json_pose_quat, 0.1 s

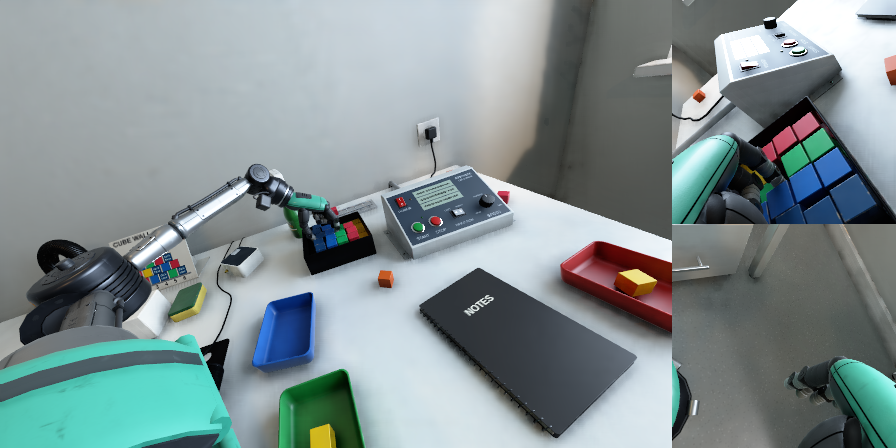R 168 -340 517, -33 0 -94, 94 0 -33, 96, tips 15 -12 123, 21 106 124, 4 106 125, -13 107 122, -28 104 102. L 514 535 802, 2 -1 -100, -82 57 -3, 30, tips 15 -17 124, 15 -78 125, 6 -45 62, -10 -43 56, -22 -42 51. Base. Head 48 15. Camera 232 69 1118, 51 72 -48, 69 -67 -28
{"right": {"position": [0.168, -0.340, 0.517], "rotation": [0.121, -0.696, -0.698, 0.118], "gripper": 0.096, "thumb": [0.015, -0.012, 0.123], "index": [0.021, 0.106, 0.124], "middle": [0.004, 0.106, 0.125], "ring": [-0.013, 0.107, 0.122], "little": [-0.028, 0.104, 0.102]}, "left": {"position": [0.514, 0.535, 0.802], "rotation": [0.007, -0.466, 0.885, -0.011], "gripper": 0.030, "thumb": [0.015, -0.017, 0.124], "index": [0.015, -0.078, 0.125], "middle": [0.006, -0.045, 0.062], "ring": [-0.010, -0.043, 0.056], "little": [-0.022, -0.042, 0.051]}, "base": [0.000, 0.000, 0.000], "head": [0.836, 0.261]}

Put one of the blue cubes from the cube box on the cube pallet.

{"left": {"position": [0.515, 0.535, 0.804], "gripper": 0.015, "thumb": [0.015, -0.031, 0.122], "index": [0.016, -0.065, 0.123], "middle": [0.006, -0.044, 0.063], "little": [-0.021, -0.041, 0.051]}, "head": [0.835, 0.264]}
